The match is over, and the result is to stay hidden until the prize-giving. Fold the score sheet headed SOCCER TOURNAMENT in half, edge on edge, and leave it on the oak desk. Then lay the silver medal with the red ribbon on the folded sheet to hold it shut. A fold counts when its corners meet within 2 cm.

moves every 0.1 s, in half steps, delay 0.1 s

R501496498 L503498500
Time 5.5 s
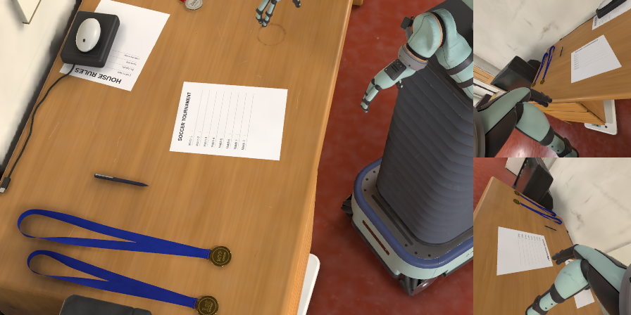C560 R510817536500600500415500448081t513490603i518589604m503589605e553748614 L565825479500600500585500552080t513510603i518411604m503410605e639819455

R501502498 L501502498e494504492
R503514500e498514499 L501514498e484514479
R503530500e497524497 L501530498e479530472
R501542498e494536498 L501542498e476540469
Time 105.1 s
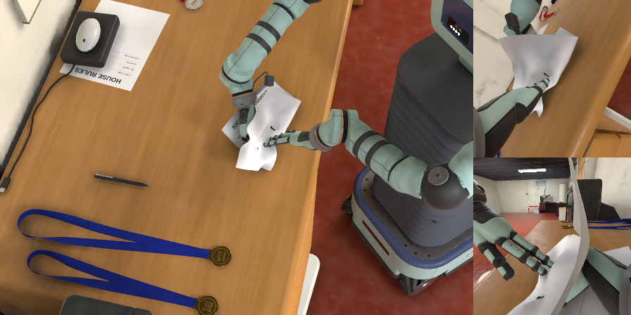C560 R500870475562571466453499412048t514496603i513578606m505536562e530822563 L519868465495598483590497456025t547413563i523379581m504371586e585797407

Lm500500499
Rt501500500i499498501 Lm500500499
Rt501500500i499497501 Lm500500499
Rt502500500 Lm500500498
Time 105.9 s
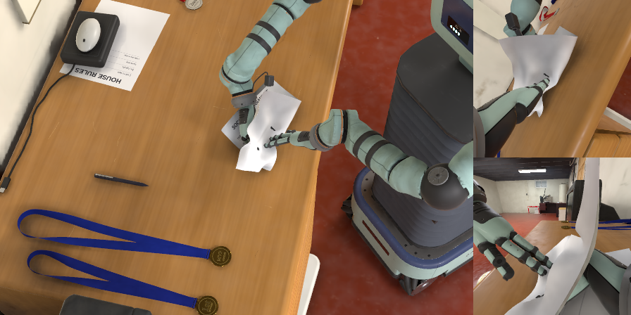C560 R500870475562571466453498412050t515494604i513577607m505536562e530822563 L519868465495598483590497456024t547413563i523379581m504373588e585797407

Lm500496494
Ri499500500 Lm500497495
Rt499498499 Lm500497496
Ri500501499 Lm500500501
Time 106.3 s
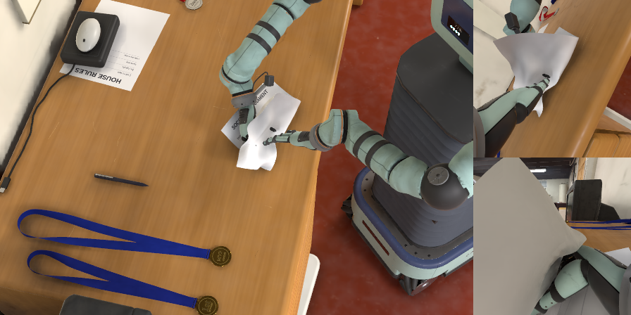C560 R500870475562571466453498412052t513492604i513577607m505536562e530822563 L519868465495598483590497456026t547413563i523379581m504370581e585797407

Lm500501503
Lm500502504
Lm500502504
Rt498499500 Lm500501502
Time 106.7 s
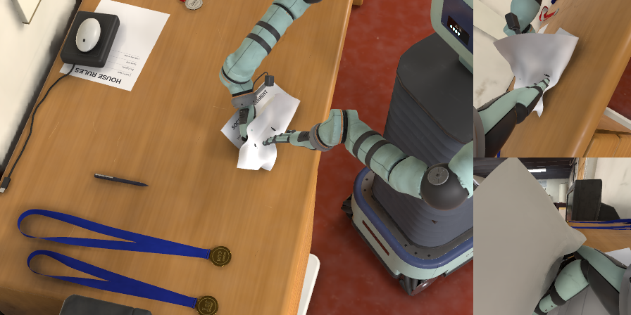C560 R500870475562571466453499412053t513491604i513578606m505536562e530822563 L519868465495598483590497456026t547413563i523379581m504370582e585797407

Ri499499501 Lm500502504
Rt498499499
Ri500498501 Lm500503503
Rt499500499i500499500
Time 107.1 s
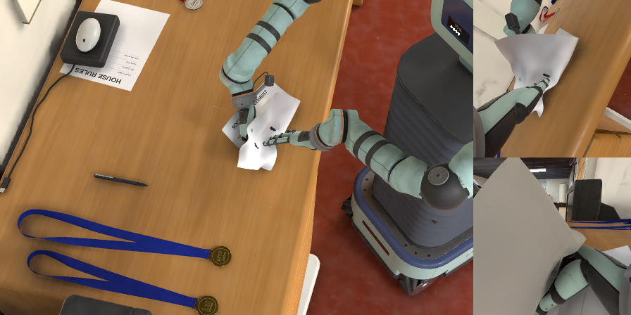C560 R500870475562571466453499412053t513491604i513577607m505536562e530822563 L519868465495598483590497456026t547413563i523379581m504370585e585797407

L509494492500502500500m500502502
Rt499502500i500500499 L521486484500506500500
Rt499504501 L530480480501508498500m500499500
Rt500505501 L531480479501508498500m500499499
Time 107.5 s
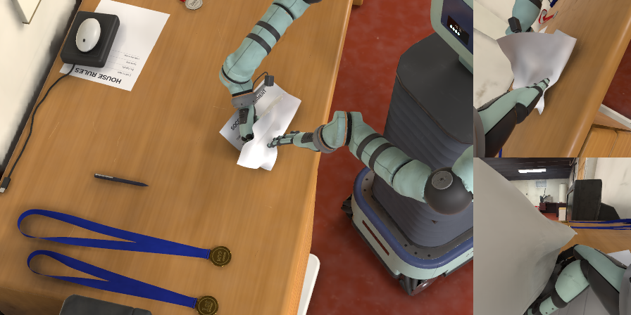C560 R500870475562571466453499412053t513491603i513577606m505536562e530822563 L522867462494598483588497453024t547413563i523379581m504372587e587796404

Rt499505501i499500500 L534480479500506500500e514478470
Ri499499501 L538482482m500499498
Rt499503500i499498501 L540484487m500498497
Rt499502500 L542484488
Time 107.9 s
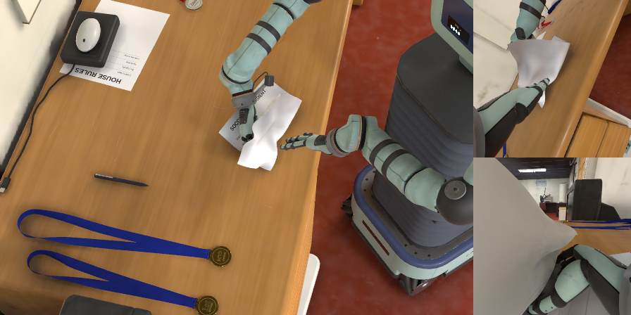C560 R500870475562571466453499412049t513495604i513577606m505536562e530822563 L530862458493598484587497450024t547413563i523379581m504373588e592792396

L542488488
L540494487
Ri500499500 L540498487
L540500487
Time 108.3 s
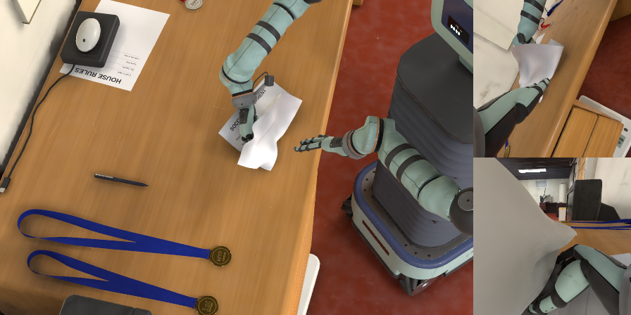C560 R500870475562571466453499412048t514496604i513577607m505536562e530822563 L538861456494598484587497450024t547413563i523379581m504373588e596792391

Ri499500500 L532500490
R503498500
hold
Rt499500499i500501499
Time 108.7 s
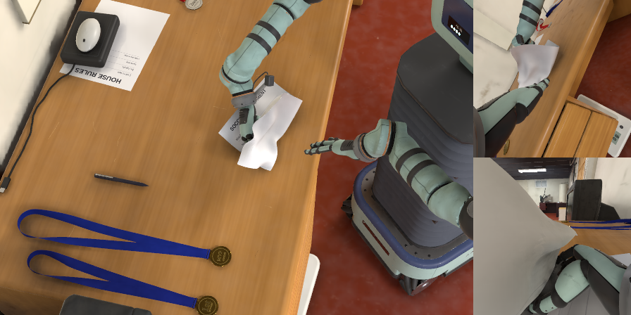C560 R500870475562571466453499412048t513496604i513577607m505536562e530822563 L543861454494598484587497450024t547413563i523379581m504373589e600793388

hold
Rt501500500
Rt502500500
Rt501500500i499500500
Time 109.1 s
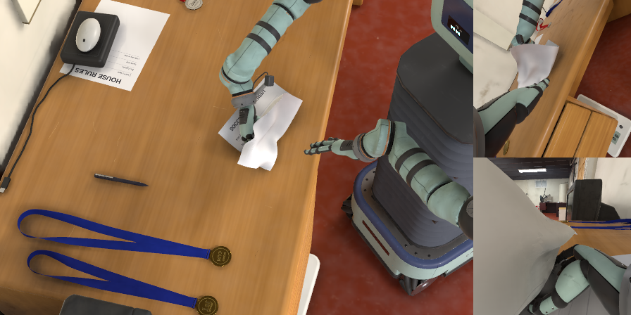C560 R500870475562571466453499412049t514496603i513578606m505536562e530822563 L543862454494598483587497450024t547413563i523379581m504373589e599792388

Rt499497501i499499501
Rt498496501
hold
hold
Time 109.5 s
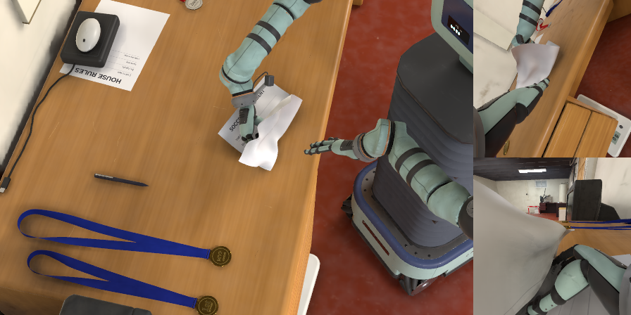C560 R500870475562571466453498412052t514493604i513577607m505536562e530822563 L543861454494598483587497450024t547413563i523379581m504373589e599792388

Rt499499500
hold
Ri500501499
Ri500502499
